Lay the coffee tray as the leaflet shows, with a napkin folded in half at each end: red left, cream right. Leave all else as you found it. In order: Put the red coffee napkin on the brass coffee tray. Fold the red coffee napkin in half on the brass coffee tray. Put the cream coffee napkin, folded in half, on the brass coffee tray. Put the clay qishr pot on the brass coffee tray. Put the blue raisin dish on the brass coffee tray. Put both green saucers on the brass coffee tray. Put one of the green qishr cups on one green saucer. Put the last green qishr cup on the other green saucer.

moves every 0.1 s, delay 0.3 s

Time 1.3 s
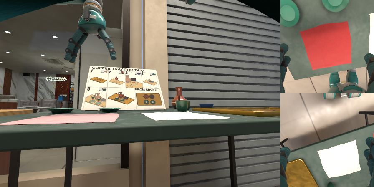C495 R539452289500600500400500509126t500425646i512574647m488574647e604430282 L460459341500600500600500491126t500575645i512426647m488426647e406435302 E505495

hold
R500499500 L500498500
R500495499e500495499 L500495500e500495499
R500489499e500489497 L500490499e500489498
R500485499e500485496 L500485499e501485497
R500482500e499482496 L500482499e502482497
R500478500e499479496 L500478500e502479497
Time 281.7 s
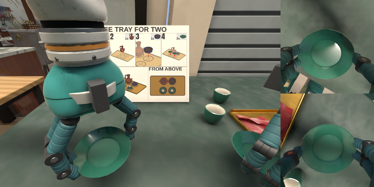C530 R552542278500600499418500443082t500450646i512548647m488549647e619458261 L485542282500600499581500558081t500550646i512452647m488451647e411468284 E500530

B500474500
B500472500
B500469500
B499467500
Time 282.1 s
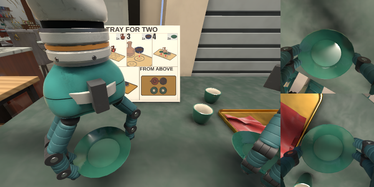C530 R552542278500600499418500443082t500450646i512548647m488549647e620458261 L485542282500600499581500558081t500550646i512452647m488451647e411468284 E500530

B499466500
B500465500
B500464500
B499463500
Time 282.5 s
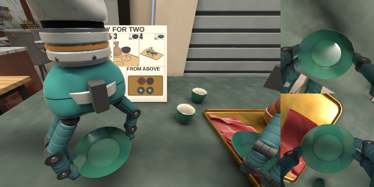C530 R552542278500600499418500443082t500450646i512548647m488549647e620458261 L485542282500600499581500558081t500550646i512452647m488451647e412468284 E500530

B499462500
B499462500
B500462500
B500462500
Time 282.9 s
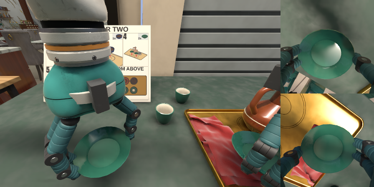C530 R552542278500600499418500443082t500450646i512548647m488549647e620458261 L485542282500600499581500558081t500550646i512452647m488451647e412468284 E500530

B500462500
B499462500
B499462501
B499464501
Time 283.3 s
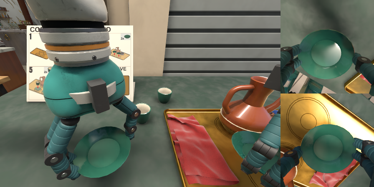C530 R552542278500600499418500443082t500450646i512548647m488549647e620458261 L485542282500600499581500558081t500550646i512452647m488451647e411468284 E500530

B500466500
B500467499
B500468500
B499470500
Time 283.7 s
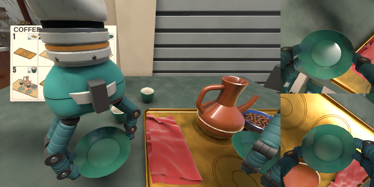C530 R552542278500600499418500443082t500450646i512548647m488549647e619458261 L484542282500600499581500558081t500550646i512452647m488451647e411468284 E500530

B499472500
B500475500
B500477500
B500479500
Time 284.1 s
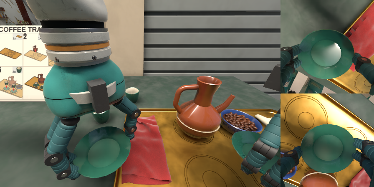C530 R552542278500600499418500443082t500450646i512548647m488549647e619458261 L484542282500600499581500558081t500550646i512452647m488451647e411468284 E500530

B500482500
B500485500
B500488500
B500491500
